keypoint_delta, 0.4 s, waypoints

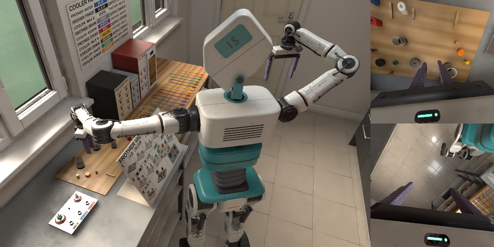R 518 739 1267, 0 100 0, -98 0 -19, 128. L -482 1070 1026, 0 100 0, -8 0 -100, 36. Base. Camera 1156, 2 65 76, 100 -3 0

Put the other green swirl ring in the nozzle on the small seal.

L520527651494501506505501496
